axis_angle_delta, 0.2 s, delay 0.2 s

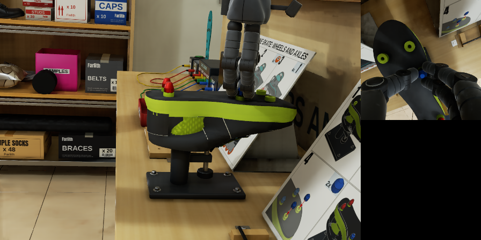R 698 -168 209, 0 0 -100, -46 -89 0, 4, tips 0 -15 177, 15 12 178, -15 11 178. Base. Camera 473 -968 359, 14 96 -26, 99 -13 7

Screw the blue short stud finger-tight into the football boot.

position: 0.1 -0.2 -0.1; rotation: 0.00 0.00 -1.00 47.4; gripper: 0.0; thumb: 0.0 0.7 -0.3; index: 0.0 -0.4 -0.2; middle: 0.0 -0.4 -0.2
base: 0.0 0.0 0.0
